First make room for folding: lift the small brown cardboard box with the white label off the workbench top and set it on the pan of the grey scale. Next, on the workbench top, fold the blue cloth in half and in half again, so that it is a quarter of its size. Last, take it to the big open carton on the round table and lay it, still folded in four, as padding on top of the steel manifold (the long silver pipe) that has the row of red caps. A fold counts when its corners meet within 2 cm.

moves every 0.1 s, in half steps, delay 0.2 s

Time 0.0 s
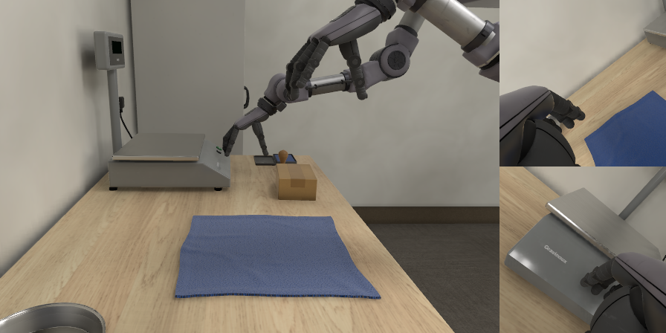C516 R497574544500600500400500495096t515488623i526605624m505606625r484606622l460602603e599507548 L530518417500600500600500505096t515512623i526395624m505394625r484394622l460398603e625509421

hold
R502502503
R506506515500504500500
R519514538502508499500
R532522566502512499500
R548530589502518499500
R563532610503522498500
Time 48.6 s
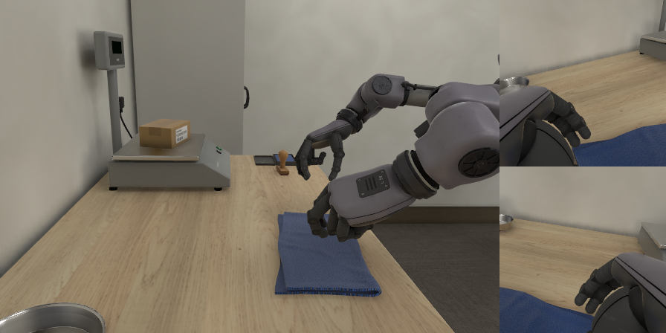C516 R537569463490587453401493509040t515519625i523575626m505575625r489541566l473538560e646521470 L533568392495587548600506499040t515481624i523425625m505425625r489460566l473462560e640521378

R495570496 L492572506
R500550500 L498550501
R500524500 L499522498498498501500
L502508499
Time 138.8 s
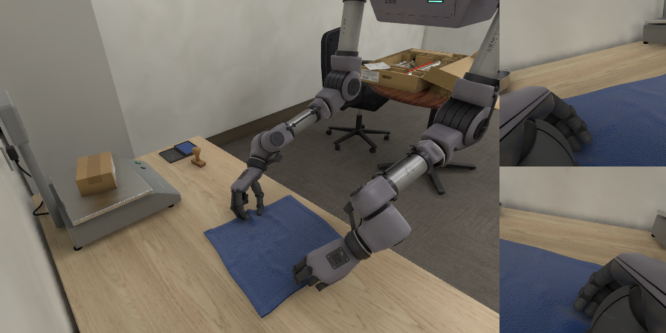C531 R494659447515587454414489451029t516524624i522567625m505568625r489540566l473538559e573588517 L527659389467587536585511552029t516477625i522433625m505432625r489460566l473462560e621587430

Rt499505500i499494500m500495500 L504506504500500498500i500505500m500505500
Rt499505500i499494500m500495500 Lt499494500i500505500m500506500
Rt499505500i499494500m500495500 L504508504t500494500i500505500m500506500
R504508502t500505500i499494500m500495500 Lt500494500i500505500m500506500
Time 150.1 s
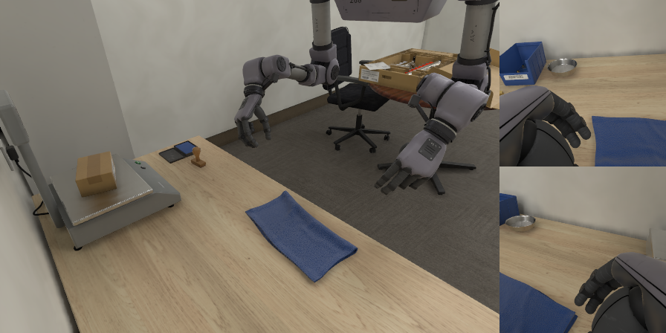C531 R503613477537587466426506433040t515519624i523574626m505574625r489540566l473537560e563588563 L576613415461587531554494584040t515481625i523425626m505426626r489460566l473462559e652588487

B495429580
B496426583
B496424585
B496423586
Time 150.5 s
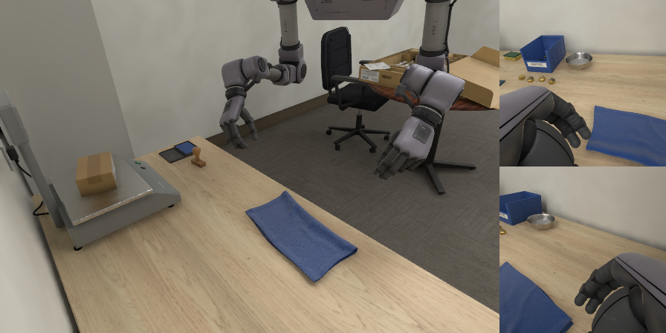C531 R494613476543587475441506419040t515519624i523574626m505574625r489540566l473537560e534588572 L578613431455587523535494593040t515481625i523425626m505426626r489460566l473462559e637588517

B496423586
B496422587
B495421588
R498498500502500500500 B495424585
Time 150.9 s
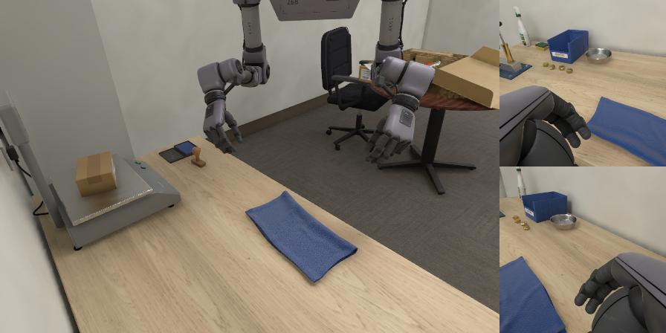C531 R484613472548587486463506407040t515519624i523574626m505574625r489540566l473537560e500588575 L577613449451587511512494599040t515481625i523425626m505426626r489460566l473462559e613588547

B496423586
B496426583
B496428580
B495432576
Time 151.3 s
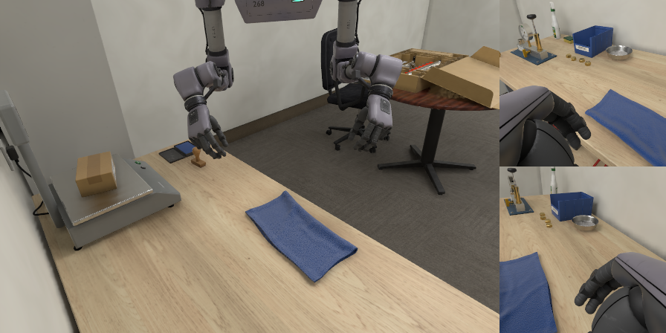C531 R475613466550587499486507401040t515519624i523574626m505574625r489540566l473537560e466588569 L571613466450587499487494599040t515481625i523425626m505426626r489460566l473462559e582588570

B495435572
B495438569
B496443564
B496448559
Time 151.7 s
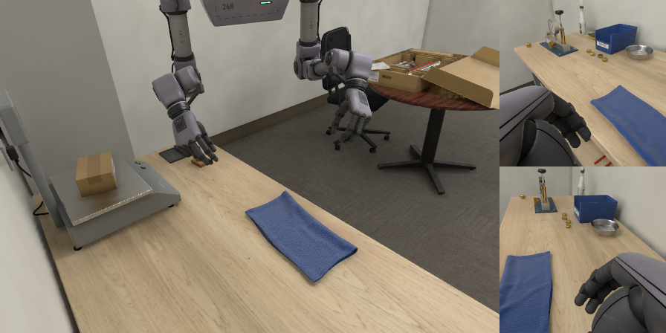C531 R469613459549587510509507401040t515519624i523574626m505574625r489540566l473537560e437588557 L562613480451587488466494594040t515481625i523425626m505426626r489460566l473462559e550588583

B496453552
B496457548
B496463541
B497470534
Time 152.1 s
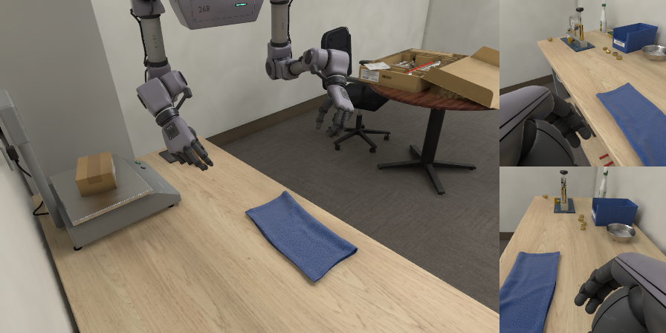C531 R465613452546587518525507403040t515519624i523574626m505574625r489540566l473537560e417588544 L554613489454587480450494587040t515481625i523425626m505426626r489460566l473462559e524588589

B497477526
B498483520
B499488513
hold
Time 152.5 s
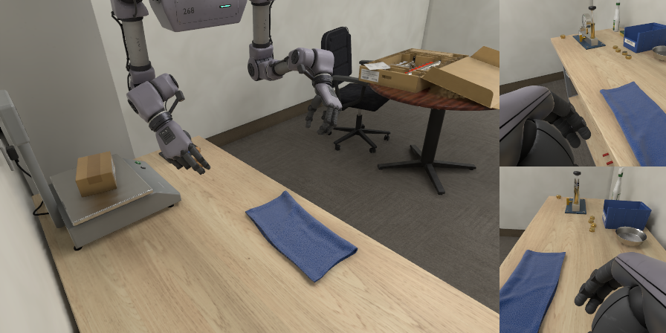C531 R463613448544587523535507407040t515519624i523574626m505574625r489540566l473537560e406588534 L547613493457587475442494581040t515481625i523425626m505426626r489460566l473462559e508588590

hold
hold
hold
hold
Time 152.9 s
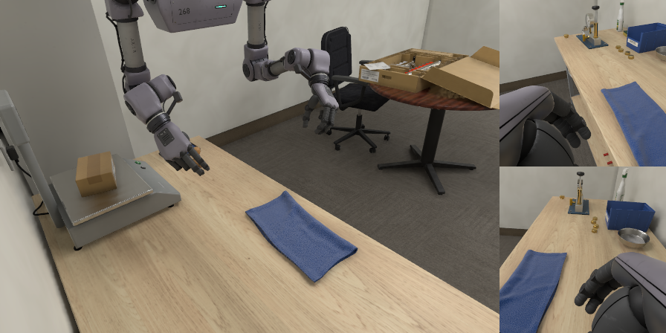C531 R463613447544587524537507407040t515519624i523574626m505574625r489540566l473537560e403588532 L546613494457587474440494580040t515481625i523425626m505426626r489460566l473462559e504588590

hold
Lm500499499
Lt499503501i500496501m500503498
Lt499512501i501487502m500517488
Lt500522501i502477501m500526473
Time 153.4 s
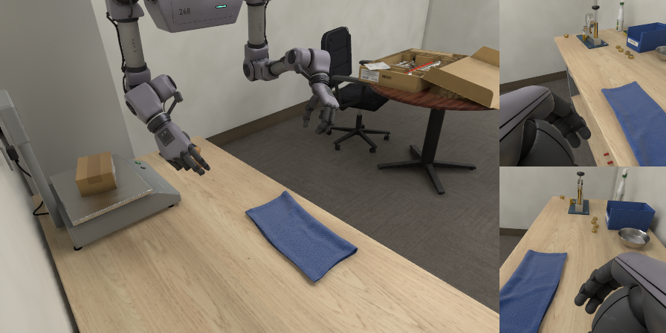C531 R463613447544587524537507407040t515519624i523574626m505574625r489540566l473537560e403588532 L546613494457587474440494580040t515481625i523425626m505426626r489460566l473462559e505588590

Lt500526498i502476498m500526459
Lt501520497i502483497m500513463
Lm500505481
Lm500502493
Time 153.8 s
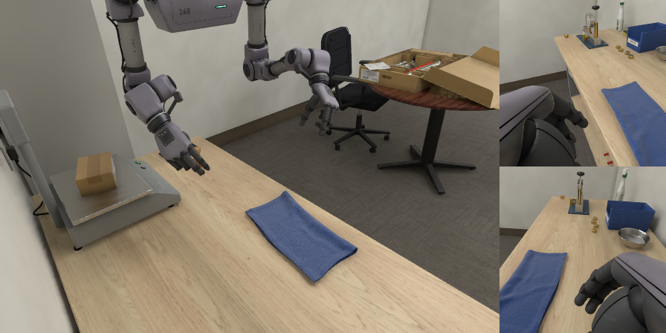C531 R463613447544587524537507407040t515519624i523574626m505574625r489540566l473537560e403588532 L546613494457587474440494580059t515502626i525402627m505452598r489460566l473462559e505588590

Lm500500496
hold
Rt500497501i500504501m500497499 Lm500499498
Rt500488502i501513502m500484489
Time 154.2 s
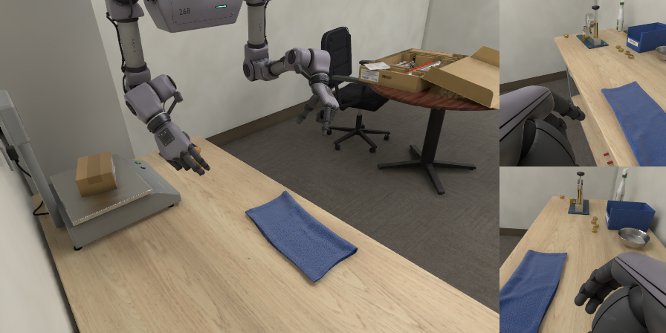C531 R463613447544587524537507407040t515519624i523574626m505574625r489540566l473537560e403588532 L546613494457587474440494580071t515512623i526395625m505458576r489460566l473462559e505588590

Rt500478501i502523501m500472471
Rt500474498i502525498m500476461
Rt501480497m500486466
Rm500498481
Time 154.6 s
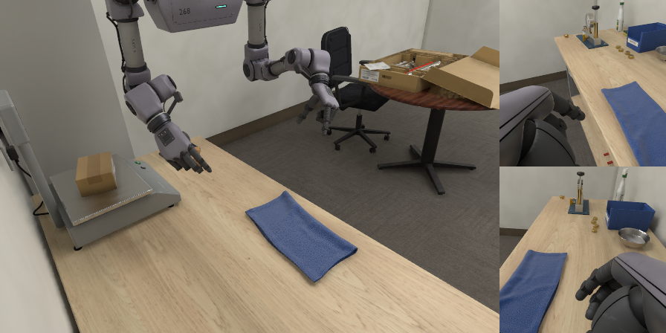C531 R463613447544587524537507407050t514508626i524588628m505557613r489540566l473537560e403588532 L546613494457587474440494580072t515512623i526395624m505457574r489460566l473462559e505588590

Rm500498492
Rm500499494
R504502498t500501500i500499500 L500502496t500499500i500504501
R527518485502496498500t500504501i500495501 L497518468498502502500t500495501i499508501
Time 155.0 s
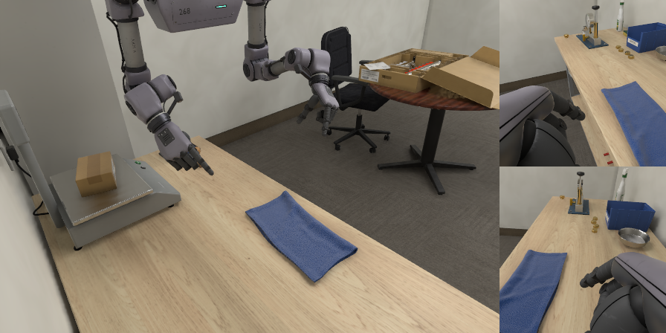C531 R463613447544587524537507407071t515488623i526604625m505545578r489540566l473537560e403588532 L546613494457587474440494580072t515512623i526395624m505457574r489460566l473462559e505588590

R557536468504494496500t499508502i499492501 L493536434496506506500t500492501i499510501
R574546455504492494500t499510501i499491500 L490546410496508508500t500490501i499510500
R578550455504490494500t500511501i499490500 L490548410496508508500t500490501i499510500
R576550459502490494500t500511500i499490500 L488550412496508508500t500489500i499510500
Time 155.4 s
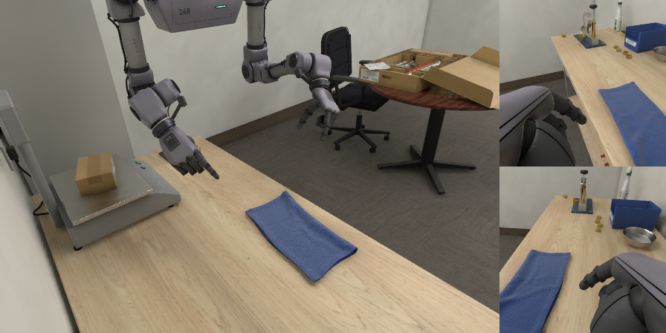C531 R468616444544586526539507408065t515491624i525599626m505543574r489540566l473537560e409589528 L545617488455586474441494581063t515508624i525403626m505457574r489460566l473462559e504589583

R576548459502492494500t500510500i499490500 L490548412496508506500t500489500i499511500
R578550457504492494500t500510500i499489500 L490550410496508506500t500489500i499511500
R574548457504492494500t500510500i499490500 L490548412496508506500t500489500i500505500
R574550457504492494500t500509500i499495500 L488550412496506508500t500497500i500504500
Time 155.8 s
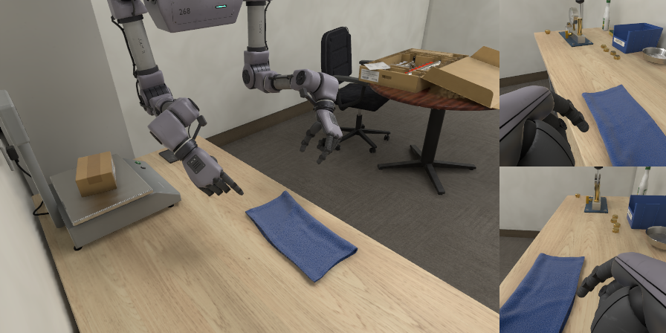C531 R484627435546583531546508411044t515505625i524586626m505543574r489540566l473537560e421590517 L543627469449582475447492584043t515494624i524416626m505457574r489460566l473462559e505590566

R576550457502492494500t500497500i500499500 L490548412496506508500t500498500i500503500
R574552457502492494500t500501499i499494499m500500499r500500499l500500499 L490552414496506506500t500499500
R572556459502492496500t500497500i500498500m500501500 L492556418496508506500t500497500
R553568468502494496500t500503500 L493568438496506504500t499500500i500502500
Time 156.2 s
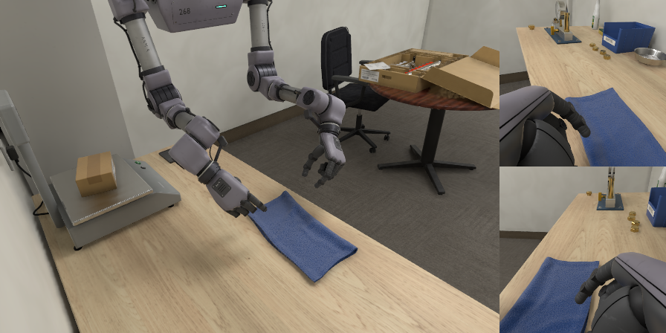C531 R500637426548580537552508415031t515515625i523578626m505543574r489540566l473537560e432587503 L540637452442578477452491587032t515487625i523423626m505457574r489460566l473462559e510587550

R535580478500496498500t500501500i500501500m500500501 L498580458498502502500t500495499i500506499m500500499r500500499
R512572491t500506499i499495499m500500499 L497572482t500498500i500499500m500500499r500500501
R504548498t500502500i500501500m500499500r500500501l500500501 L500548496i500498500m500500501
R498524500t500502500i500502500 L502524502m500500501r500500501
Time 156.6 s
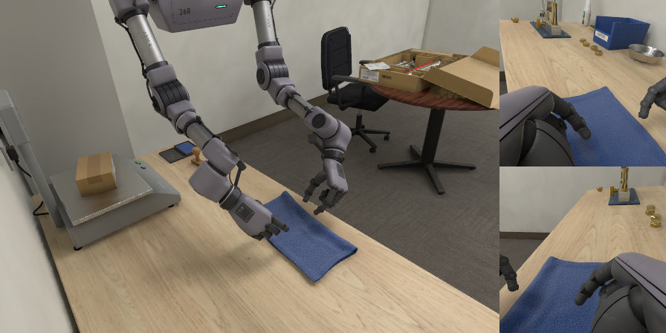C531 R511650420548578541557508418031t515514625i523575626m505544574r489540565l473537559e441580487 L538650438438576478457491590028t515484624i523427626m505457574r489460566l473462559e519581534

hold
Ri500501500
L500500502500500500500
hold
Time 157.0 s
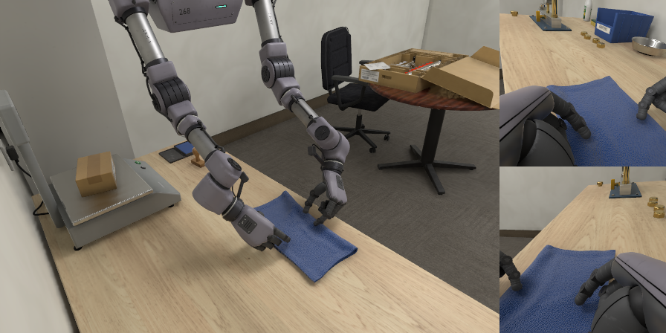C531 R512656420548578540556508418028t515517624i523576625m505543574r489540566l473537560e442577482 L538656437439576477456491590027t515483625i523425626m505457575r489460566l473462559e522579531

L500502500
R502504500 L500506500
R502510500502500500500 L500508500
R502512500 L500512500
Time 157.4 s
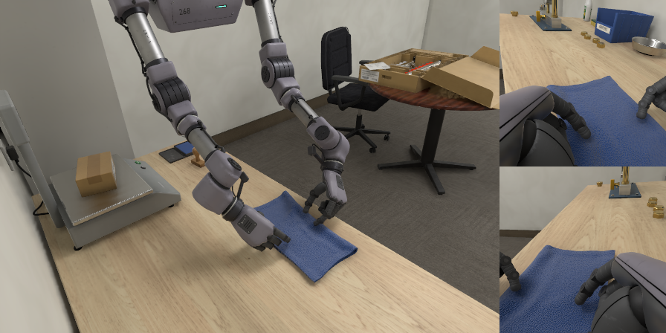C531 R512656420548578540556508418027t515517624i523576625m505543574r489540566l473537560e442577482 L538657438439576477456491590027t515483625i523425626m505457575r489460566l473462559e522579531

R500512500 L502510498498500500500
R500510500 L502510500
R500510500 L500510502
R500510500 L500510500
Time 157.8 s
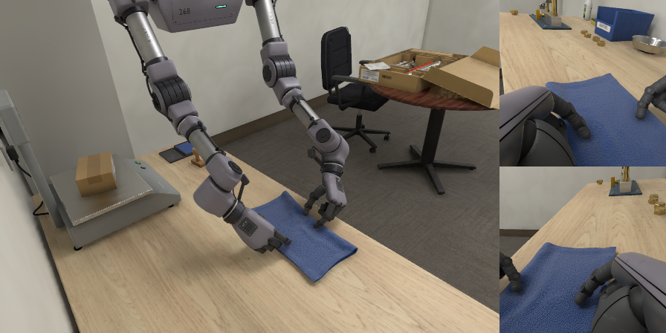C531 R512659420548578541556509418027t515517624i523576625m505543574r489540566l473537560e443576480 L538659437439575477456492590027t515483625i523425626m505457575r489460566l473462559e523578529

R498510500 L500510500t499500500
R500500502 L500498502
R498498502
Li500498500
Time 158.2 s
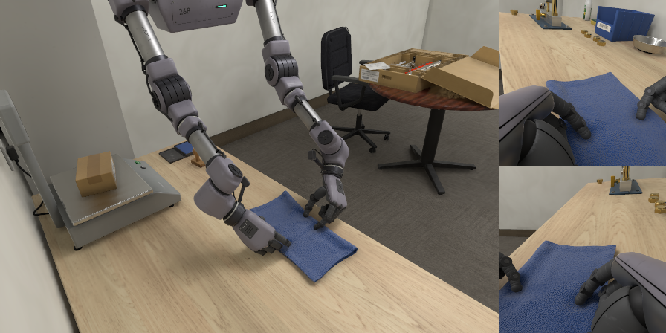C531 R512660419548577541556508418028t516516624i523575625m505543574r489540566l473537560e444574477 L539660437438575477456492590027t516484625i523425625m505457575r489460566l473462559e525576528

Rt499501500 Lt499499500i500499500
hold
hold
Rt499503500i500498500 Lt499497500i500502500
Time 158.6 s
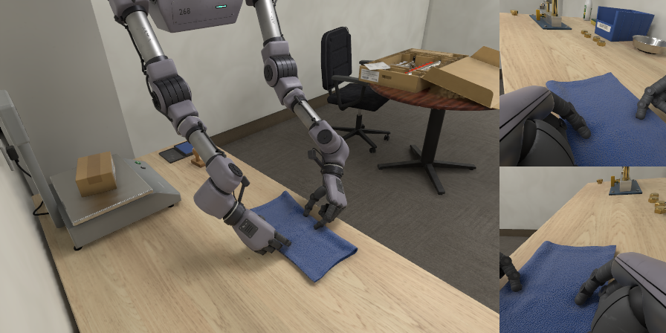C531 R512659420548578541556509418027t516517624i523575625m505543574r489540566l473537560e444575478 L538660437439575477456492590027t515483625i523424625m505457575r489460566l473462559e524577529

R500504502t499505500i499496500 L498504500t500495500i500505500
R502506504 L496506498t500495500
R502506504t500505500i500495500 L496506498t500495500i500505500
R502506506500500500500t500505500i500495500 L496506500t499495500i499505500
Rt499505500 L496506502t499495500i500505500
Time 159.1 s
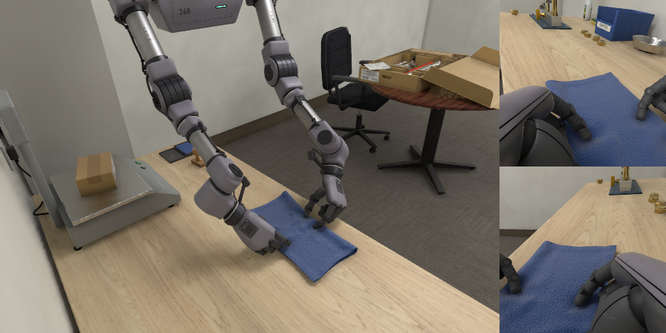C531 R513660419548578541556508418023t516520625i523573625m505543574r489540566l473537560e444574478 L538660437438575477456492590022t516480625i523428626m505457575r489460566l473462559e524577528

R500508506t499505500i500495500 L494506502t499494500i500505500
Rt499506500i500495500 Lt499494499i500505500
Rt499506499i500495500 Lt498493499i499505500
Rt498507499i499495500 Lt498493499i499506500
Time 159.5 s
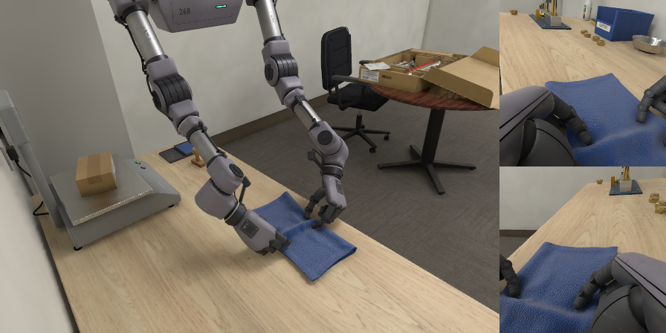C531 R513660419548577541556508418018t516523625i522569626m505543574r489540566l473537560e444574477 L538660437438575477456492590016t517476625i522433626m505457575r489460566l473462559e524576528

Rt498507499i499494500 L496508504i499506500
Ri499494500 Lt498495500i499507500
R498508508t498505500i499493500 Lt498500500i499507500
Rt498505500i499493500 Li499508499
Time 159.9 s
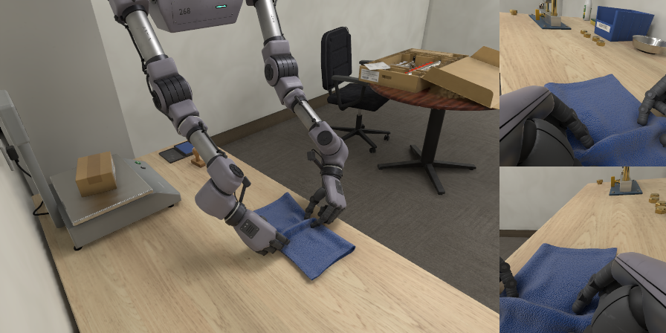C531 R513660419548577541556508418011t517528625i522564626m505543574r489540566l473537560e445574477 L538660436438575477456492590010t517472625i522438626m505457575r489460566l473462559e524576527

Rt498506499i499492499 Li499509499
Rt498501499i499491499 Li499509499
Ri499492499 L494508506i499508498
Ri499492499 Li499509497
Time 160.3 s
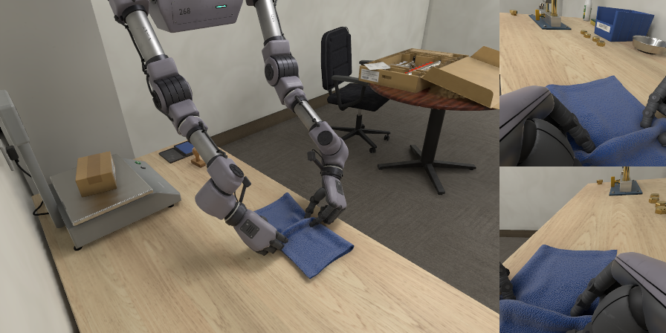C531 R513660419548577541556508418005t517530625i521557626m505543574r489540566l473537560e445574477 L538660436438575477456492590008t517473625i521444627m505457575r489460566l473462559e525576527

Ri499492498 Lt498493499i499507498m500500499r500500499
Rt498505499r500500499l500500499 L494510506t499487497i499510496m500500497r500500497l500500498
R496510508t499510498i499491497m500500498r500501498l500500498 Lt499483496i499512495
Rt499514497i499487495m500500497r500500497l500500497 Lm500500497r500500497l500500497
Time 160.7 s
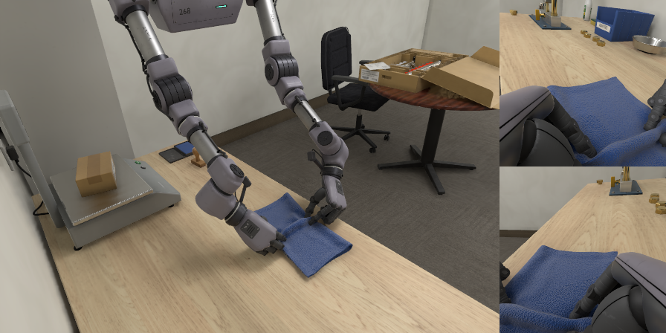C531 R513660419548577541556508418004t517528624i521551626m505543574r489540566l473537560e445574477 L538660436438575477456492590005t517473625i521450625m505456574r489460566l473462559e525576527

Rm500500497r500500497 Lm500500497r500500497
Ri499487494m500500497r500500497l500500497 Lt499485496m500500497r500500497l500500498
Rt499514496i499486494m500500497r500500497 Lm500500497r500500497l500500498
Rm500500497r500500497l500500498 Lm500500497r500500497l500500498
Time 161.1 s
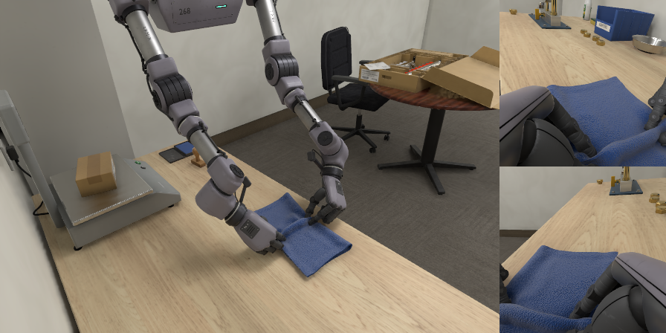C531 R513660419548577541556508418002t517530625i521550626m505543571r489540563l473537557e445573477 L538660436438575477456492590003t517472625i521451625m505456570r489460562l473462556e525576527

Rm500500497r500500497l500500498 L494508506500500500500m500500497l500499498
Rm500500497r500501497l500501498 Lm500500497r500499497l500499498
R498500508498500500500m500500497r500501497l500501498 L494500506m500500497l500499498
R498474510496500496500m500500497l500501498 L494474504496500496500l500499498
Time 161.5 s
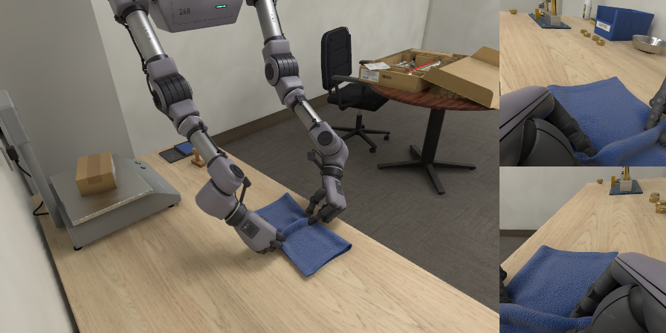C531 R513660419548577541556508418002t517530624i521550626m505543567r489540559l473537554e445573477 L538660436438575477456492590003t517471625i521450625m505456566r489460559l473462553e525576527

R498446510492500494500r500501498 L494446506492500492500m500499498r500499499
R502424504488500493500m500501498l500501499 L496424500488500493500r500498499l500499499
R508410494486500491500r500501499 L502408492486500493500m500499499
R513408483485500489500m500501499r500501500l500501499 L511406482486500491500
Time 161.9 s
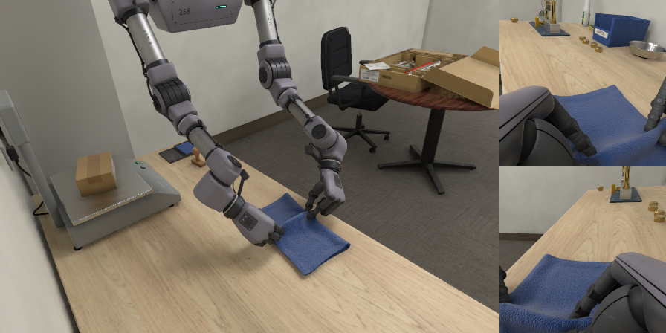C531 R513653421550578538556504417001t516530624i521550625m505543564r488542556l473538552e442579485 L537653437441576475456496590001t515470624i521451625m505456563r488459556l472460551e520580532

R521412471485500489500m500501499r500501500l500501499 L519412469483500489500
R534422454485500487500 L530424453483500489500
R544438442483500487500 L539438440483500489500
R547448434483500489500 L547448434484500491500
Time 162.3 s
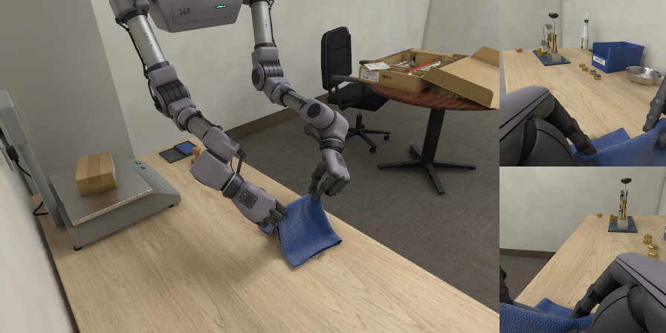C531 R516635416555578530556492417002t515531624i521550625m505545563r488543556l472540551e440582492 L540635432446577466456508590001t515469624i521451625m505455563r488457556l472460551e514583538

R547454432485500489500 L547452432484502491500
R547454432485500489500 L547454432483500489500
R547454430483500489500 L547454430483500489500
R534466448488500493500 L536468450488500493500
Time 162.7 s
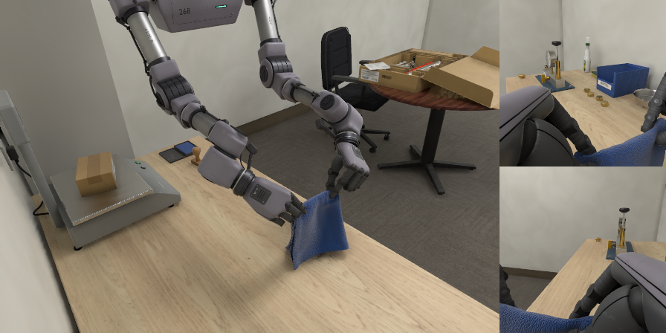C531 R526625403562576522555478419002t515531624i521550625m505545562r488543556l472540551e445576483 L549625419451577458458521588001t515469624i521451625m505455563r488457556l472460551e520578529

R515486475 L519484477
hold
R498502502
hold
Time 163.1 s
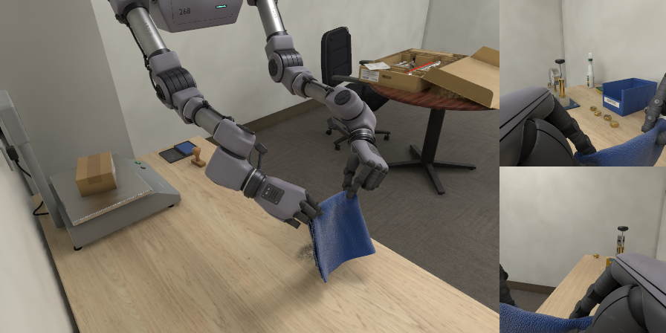C531 R532619394565574517554471421001t515531624i521550625m505545562r488543556l472540551e449568472 L555619410454576453459529586001t515469624i521451625m505455563r488457556l472460551e528571521

hold
hold
hold
hold
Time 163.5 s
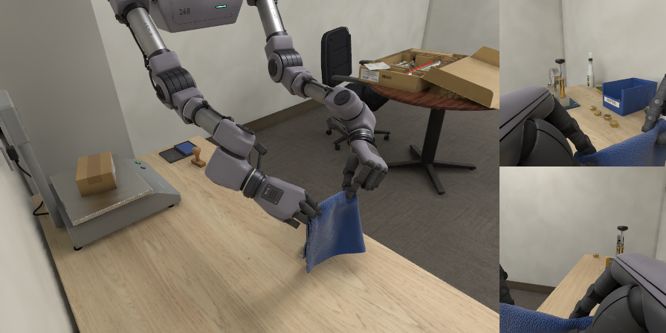C531 R532619394565574517554471421001t515531624i521550625m505545562r488543556l472540551e449568472 L555619410454576453459529586001t515469624i521451625m505455563r488457556l472460551e528571521

hold
hold
hold
hold
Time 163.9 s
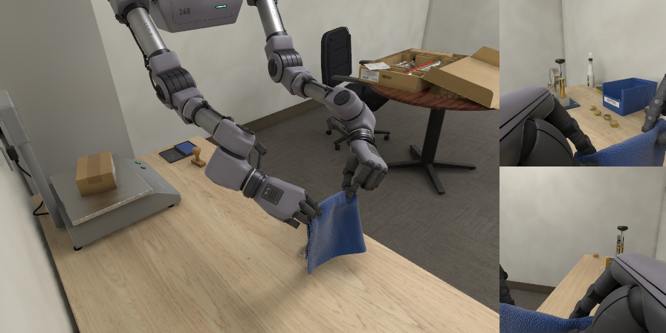C531 R532619394565574517554471421001t515531624i521550625m505545562r488543556l472540551e449568473 L555619410454576453459529586001t515469624i521451625m505455563r488457556l472460551e527571521

hold
hold
hold
hold
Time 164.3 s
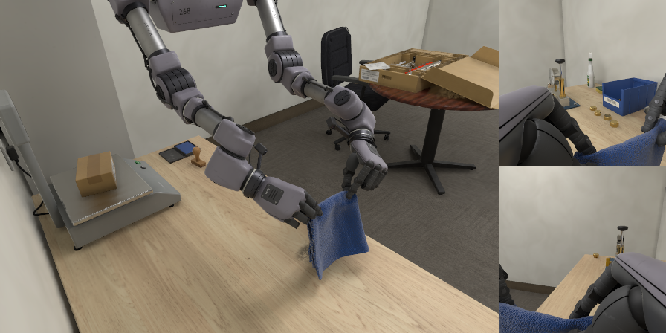C531 R532619394565574517554471421001t515531624i521550625m505545562r488543556l472540551e449568473 L555619410454576453459529586001t515469624i521451625m505455563r488457556l472460551e527571521

hold
hold
hold
hold
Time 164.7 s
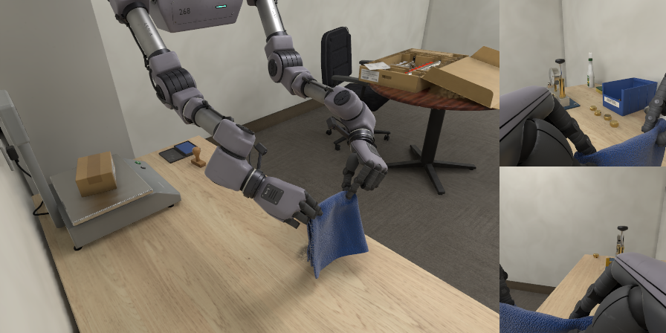C531 R532619394565574517554471421001t515531624i521550625m505545562r488543556l472540551e449568473 L555619410454576453459529586001t515469624i521451625m505455563r488457556l472460551e527571521

hold
hold
hold
hold
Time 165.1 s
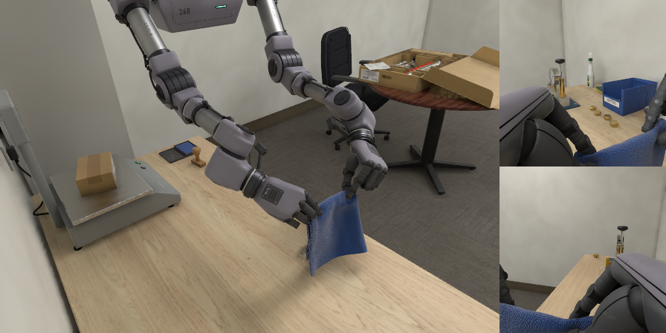C531 R532619394565574517554471421001t515531624i521550625m505545562r488543556l472540551e449568473 L555619410454576453459529586001t515469624i521451625m505455563r488457556l472460551e527571521

hold
hold
hold
hold
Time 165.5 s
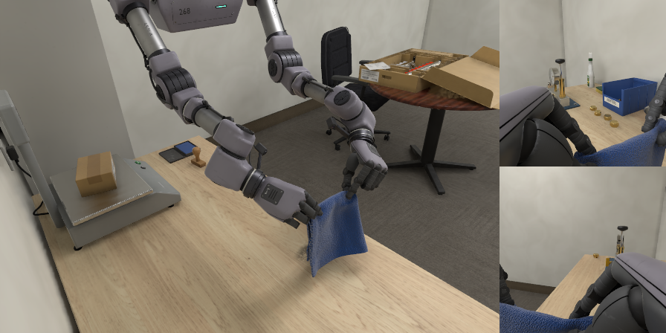C531 R532619394565574517554471421001t515531624i521550625m505545562r488543556l472540551e449568473 L555619410454576453459529586001t515469624i521451625m505455563r488457556l472460551e527571521

hold
hold
hold
hold
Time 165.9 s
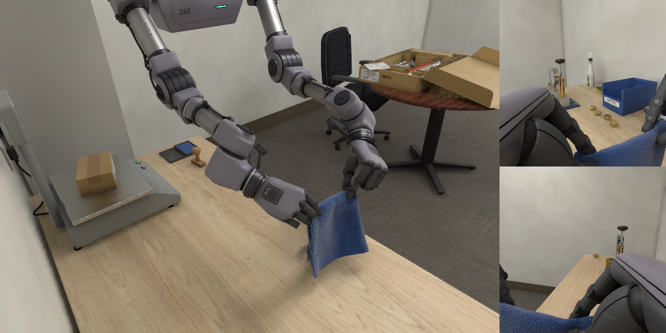C531 R532619394565574517554471421001t515531624i521550625m505545562r488543556l472540551e449568473 L555619410454576453459529586001t515469624i521451625m505455563r488457556l472460551e527571521

hold
hold
hold
hold
